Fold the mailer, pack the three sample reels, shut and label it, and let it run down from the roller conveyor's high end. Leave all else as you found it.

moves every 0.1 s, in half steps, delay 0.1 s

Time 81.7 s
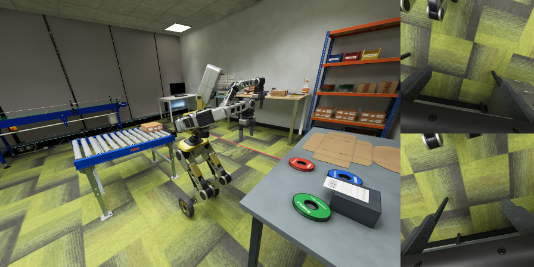C521 R565597461500600500575500567110e501551429 L609571539500600500575500566110e578529603

hold
R500496500 L500496500
R500484500e500486500 L500486500e500484500
R500470500e500470500 L500470500e500468500
R500460500e500458500 L500458500e500458500
R500450500e500454502 L500450500e498456498
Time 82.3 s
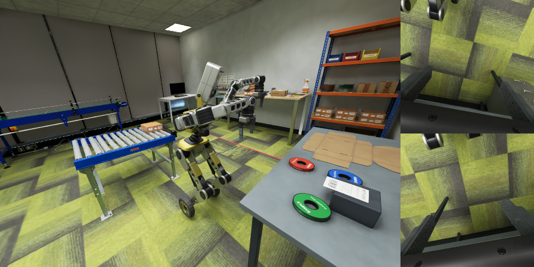C521 R565591461500600500575500567110e501545429 L609565540500600500575500566110e578523603

R500450500e500454502 L500450500e498456498
R500456500e500458500 L500456500e500458500
R500458500e500458500 L500458500e500458500
R500460500e500460500 L500460500e500460500
R500462500e500462500 L500462500e500462500
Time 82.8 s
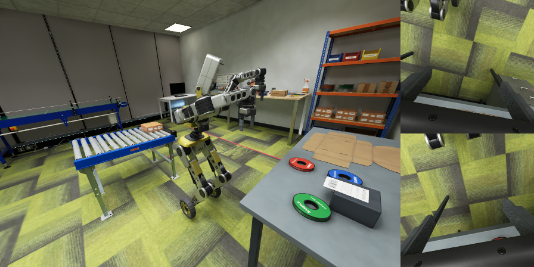C521 R565578461500600500575500567110e501533429 L609553539500600500575500566110e578511603

R500462500e500462500 L500462500e500462500
R500462500e500462500 L500462500e500462500
R500464500e500462500 L500464500e500462500
R500468500e500464498 L500468500e502464502
R500476500e500468498 L500476500e503468505
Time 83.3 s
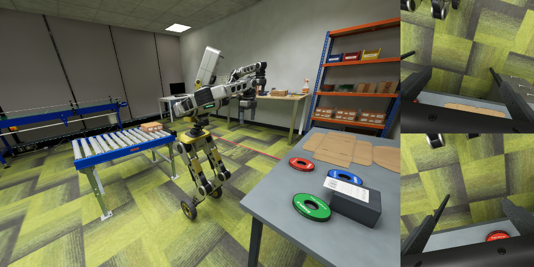C521 R565568461500600500575500567110e501523429 L609543539500600500575500566110e578501603

hold
hold
R500500500
hold
hold
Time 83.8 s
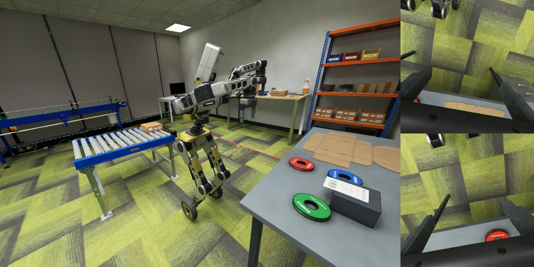C521 R565567461500600500575500567110e501521429 L609541539500600500575500566110e578499603

hold
L502500500
L507502505498498502500
L513504510494494501500
L520508515490490503500
L528512518487488504500
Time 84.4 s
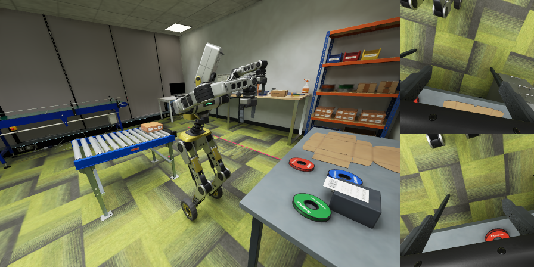C521 R565566461500600500575500567110e501521429 L612542541499600496572504569110e579502606

L534518519485486506500
L536526519483486506500
L539534522483484508500
L540542518483484510500e519560525
L543552512482484512500e526568520
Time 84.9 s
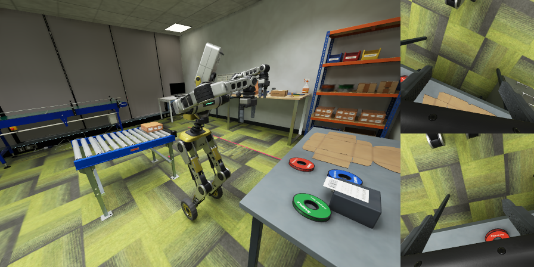C521 R565566461500600500575500567110e501521429 L622550547493598479561521577110e583515613

L542560502484486514500e531572512
L540568491484490514500e534574503
L535574479486494514500e537576493
L531576466490496513500e543576482
L527576451492498511500e544568472
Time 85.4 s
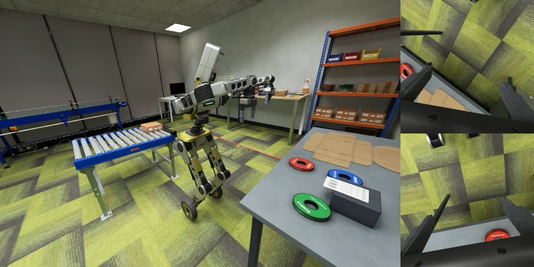C521 R565566461500600500575500567110e501521429 L632569543483592464550539577110e593536613

L521576438497502510500e548558458
L514572429499506508500e548552448
L511564423501508504500e548546442
Re498498500 L507556420506512501500e546528434
L505546418509514495500e544512427
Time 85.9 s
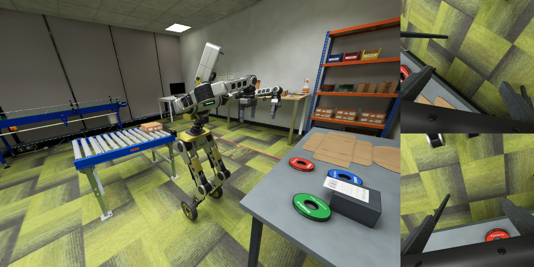C521 R565567461500600500575500567110e501521429 L636588524474590466551543574110e605549599

L506536412512514489500e543498421
L505528420514514488500e535492424
L507518434514514484500e528486429
Re500500500 L510510441513512482500e521478434
L513504447513510480500e514474439
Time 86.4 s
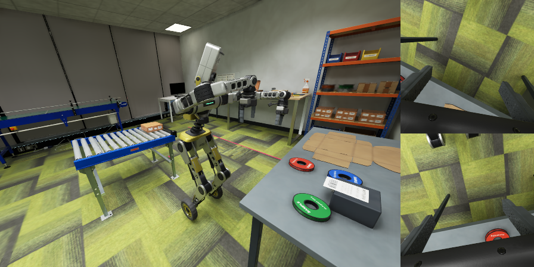C521 R565566461500600500575500567110e501521429 L638595504483596480565526571110e614546578

L514498458513510480500e509472449
L517492464513508480500e507470450
L516490472511506481500e504470460
L515488478508506483500e500470470
L514490484506504485500e499478478
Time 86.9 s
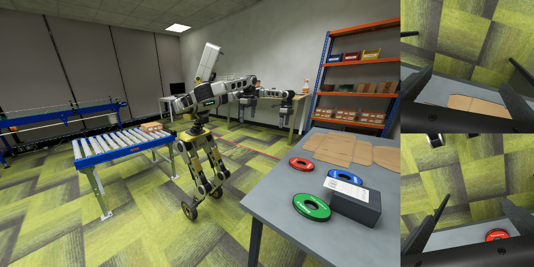C521 R565567461500600500575500567110e501521429 L643593495499600492574506568110e616538566

L512490488506502489500e498486484
L507494493e500492488
hold
hold
hold
L500498500500500498500
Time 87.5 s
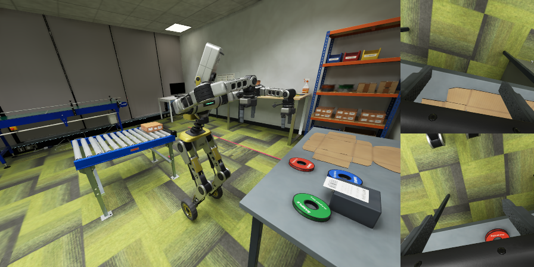C521 R565566461500600500575500567110e501521429 L644592493504600495574500567110e616536563

R500500502
R501500508504502499500 L500500500
R504502517510506499500
R507504525514510498500e500500500
R507502535521514497500e498494500
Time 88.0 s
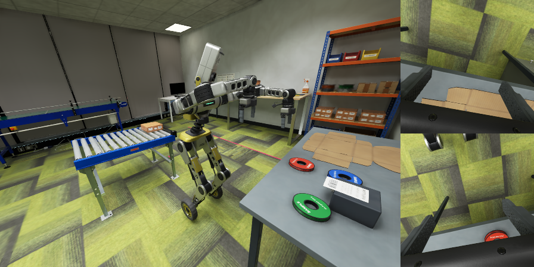C521 R565567464500600505577496564110e501521429 L644591493505600495574500567110e616536563

R508500547527518496500e494496497
R510498556533524498500e496496499
R516494563538530499500e498498500
R519486569542534500500e496498497
R520478571548540505500e494498497
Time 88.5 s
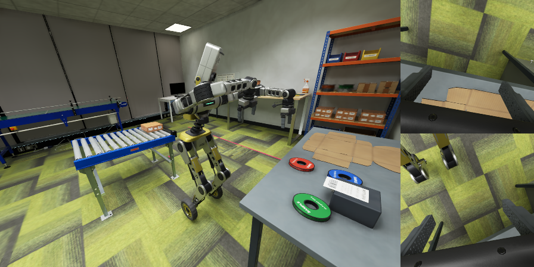C521 R568566478507594533589479542110e500520428 L644592493505600495574500567110e616536563

R526466572555546508500e494496497
R535456569559554512500e492498497
R542446564564560517500e492496497
R549440553569564524500e492496497
R558434536573568528500e493498495
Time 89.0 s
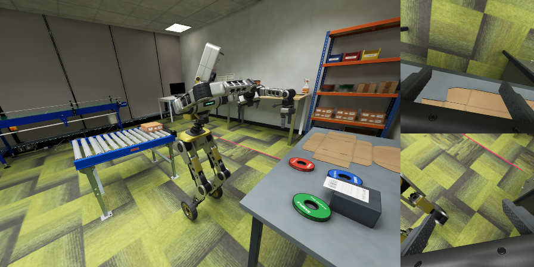C521 R577555497524567571597484482110e498519428 L644591493505600495574500567110e616536563

R569432516574572533500e493498495
R576434490577574539500e492496497
R582440465583578544500e490496497
R583454439584582546500e491498495
R581474414584584548500e491498495
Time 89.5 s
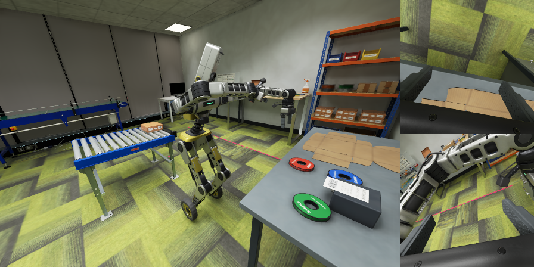C521 R597538496562526574558549435110e496517427 L644592493505600495574500567110e616536563

R571496395586584550500e490496497
R559518377586586550500
R541542366584588550500
R517564361582590548500
R495580360580590547500
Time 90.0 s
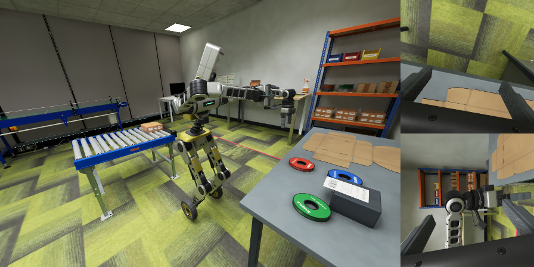C521 R613542464594523525480597485110e494516427 L644591493505600495574500567110e616536563

R472590365577592545500
R451592372573594540500
R433592384574594536500e489512488
R424586396572594532500e489512488
R417580416567594529500
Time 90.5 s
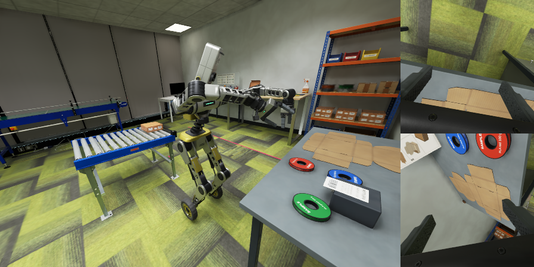C521 R601566430576560476475562574110e491518424 L644591493505600495574500567110e616536563

R412574435563590527500
R410566453559584524500
R413556470553578524500
R419548485547570525500
R430538496541560524500
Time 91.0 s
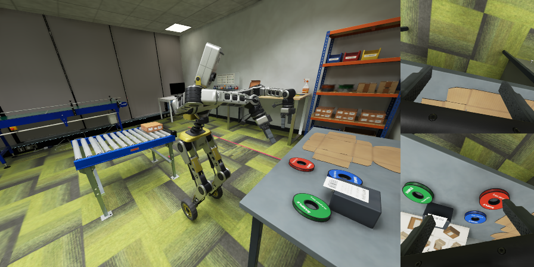C521 R578584416534590473537513592110e488524420 L644591493505600495574500567110e616536563

R437528503533550523500
R447522507528542520500
R456516508522532517500
R467510507516524512500e495516493
R479504505511516510500
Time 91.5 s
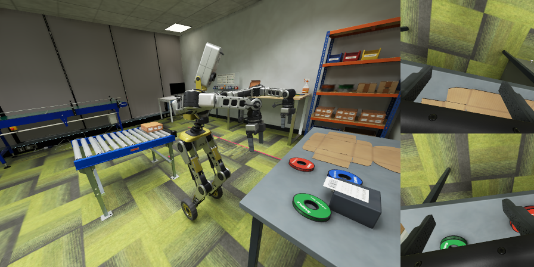C521 R563591417509599491570500571110e486528418 L644592493505600495574500567110e616536563

R490504503507510505500
hold
R498500500
hold
hold
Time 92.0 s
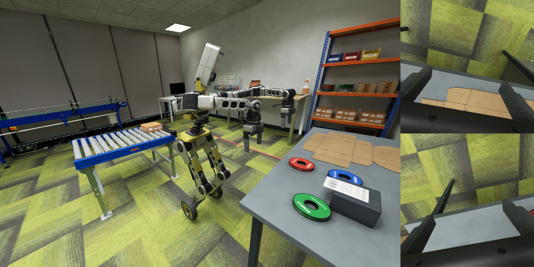C521 R560591418505600495575500566110e486529418 L644591493505600495574500567110e616536563

B499500501
B495500509
B487500522
R501498504 L499498504 B479499537
L499498506 B471499550
B465498560
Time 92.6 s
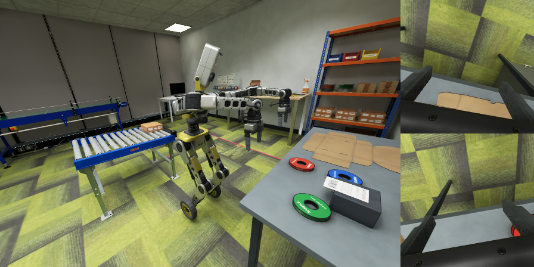C521 R565591429505600496569500572110e492529424 L642591510505600496569500573110e606536582

R500500502 B461498567
B459497571
R500500500500498500500 L500500502 B459497572
B460497569
R500500500500500500500 B464498563
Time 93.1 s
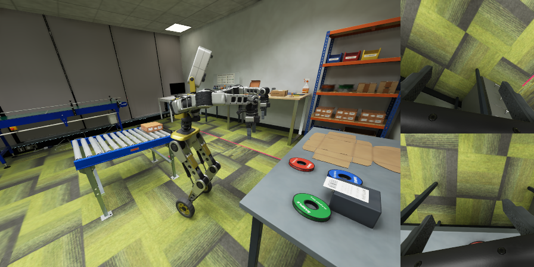C521 R573591465506600497547500588110e504529442 L626591565506600497547500588110e572536625

L500500498 B469498554
B475499543
R501500496 L501500496 B483500530
B492500515
R501502496 L503502494 B501500507
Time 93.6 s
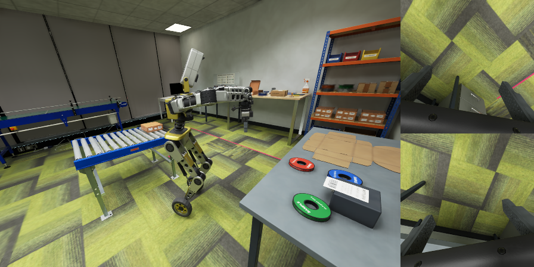C521 R572591490507600498532500595110e508529453 L608591596507600498532500595110e549536643

B511500509
B521500519
R504502503 L501502504 B531501530
B540502539
B548502547
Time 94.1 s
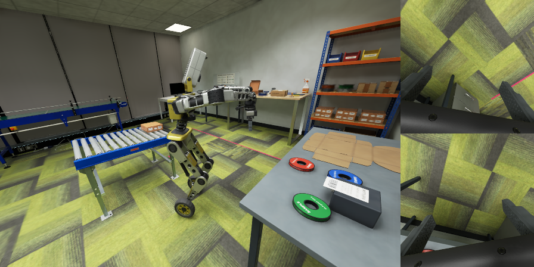C521 R587591494507600499525500597110e529529454 L615591603507600499525500597110e554536647

B555502553
B560503558
R502500502 L502502502 B564504562
B566504565
B567504565
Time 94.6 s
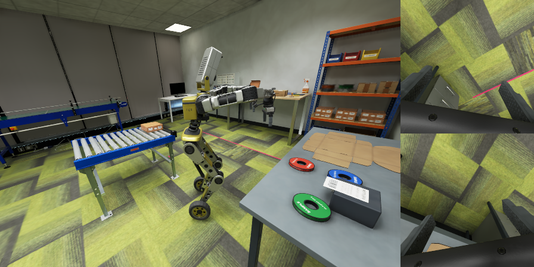C521 R628591517507600500504500600110e582529465 L632591629507600500504500600110e563536659

B566504564
B563504561
B559503557
B553503551
B546502544
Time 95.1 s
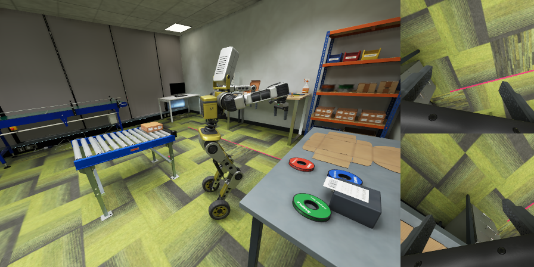C521 R666591550507600501480500598110e632529489 L644592661507600502480500598110e570536673

B538501537
R498500498 L498498498 B528501528
B518501518
R499498496 L500498498 B508500508
B503499498
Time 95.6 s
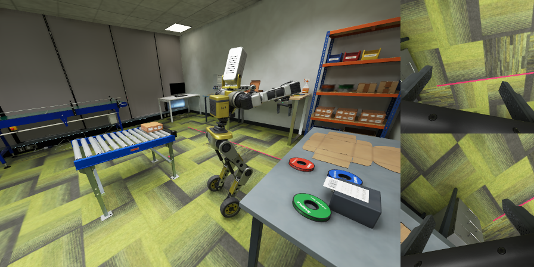C521 R681592569506600502470500595110e651529501 L647592676507600502470500595110e572536679

B504500489
R500500500 B509500480
B513500472
L502500498 B517499464
R500500498500502500500 L503498496500502500500 B520499456
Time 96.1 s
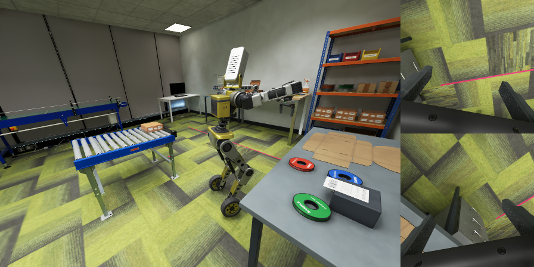C521 R686591561507600502476500597110e651529494 L660592670507600502476500597110e587536678

B523499448
B526499442
R500500498 B528498436
B530498431
L500500498 B532498427
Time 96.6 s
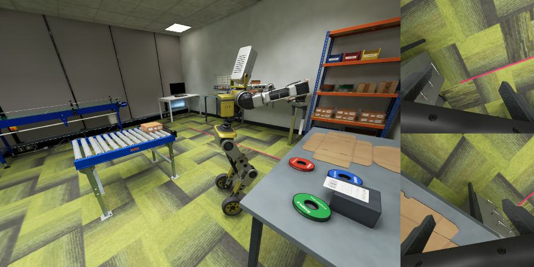C521 R698591533507600500499500600110e648529475 L696591646507600500499500600110e629536669

B534498423
B535497421
L500500498 B535497419
B535497419
B535497419
